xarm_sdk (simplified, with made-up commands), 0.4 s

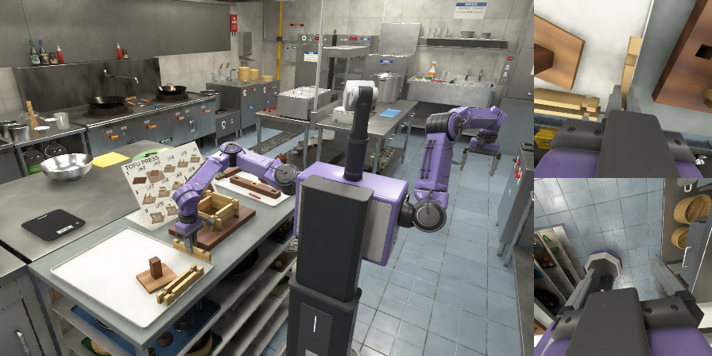R 528 -363 298, 0 0 -100, 0 -100 0, 94. L -240 478 56, -1 -1 -100, 100 3 -1, 11. Base. Camera -963 -268 805, 78 46 -42, 52 -86 2
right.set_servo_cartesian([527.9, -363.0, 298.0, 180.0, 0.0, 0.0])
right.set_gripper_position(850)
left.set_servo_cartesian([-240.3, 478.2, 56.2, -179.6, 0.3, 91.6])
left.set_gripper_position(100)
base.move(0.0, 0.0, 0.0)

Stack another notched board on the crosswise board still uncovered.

right.set_servo_cartesian([528.1, -363.1, 297.8, 180.0, 0.0, 0.0])
left.set_servo_cartesian([-238.2, 479.4, 108.7, -179.7, 0.3, 91.6])
left.set_gripper_position(3)
base.move(0.1, 0.0, 0.0)
